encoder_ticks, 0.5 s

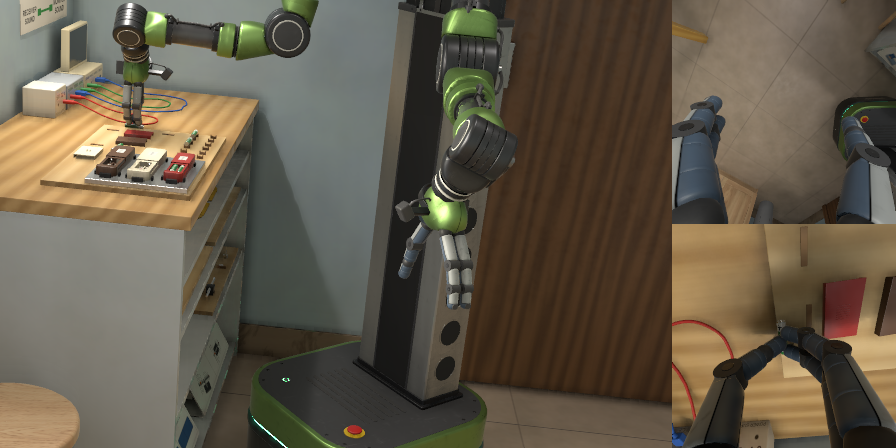R joints 32 5 89 -38 -98 -86, 394 -488 835, 2 2 -100, 64 77 3, 0, tips 0 -6 144, 12 5 146, -12 6 146. L joints 51 28 60 23 -115 33, 440 591 846, 10 7 -99, -16 -98 -9, 126, tips 0 75 145, 12 -74 147, -12 -74 147. Torso joints 701. Base. Camera 1444 1580 1413, -60 -73 -33, -79 60 10
2407,2106,3063,1610,927,1070,0,0,-6,144,12,5,146,-12,6,146,2625,2362,2728,2305,738,2420,126,0,75,145,12,-74,147,-12,-74,147,701,0,0,2048

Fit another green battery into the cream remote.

2491,2088,3114,1746,949,1001,21,0,-19,145,12,18,146,-12,18,147,2625,2363,2727,2305,738,2420,126,0,75,145,12,-74,147,-12,-74,147,701,0,0,2048
